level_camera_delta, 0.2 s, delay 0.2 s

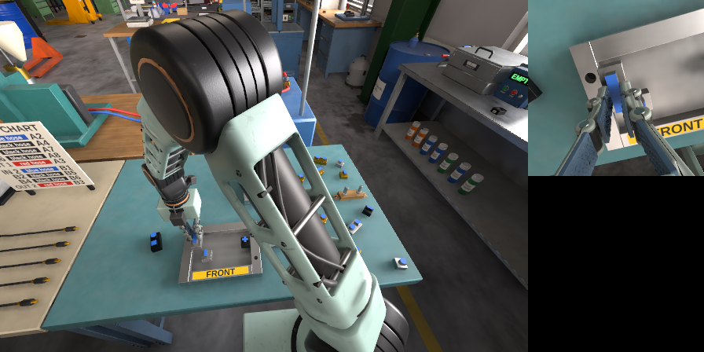R -222 609 332, 1 100 -1, 99 -1 11, 12. Base. Camera 701, 0 72 69, 100 0 0

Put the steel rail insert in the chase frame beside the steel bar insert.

R498524501500500501488 B500500500
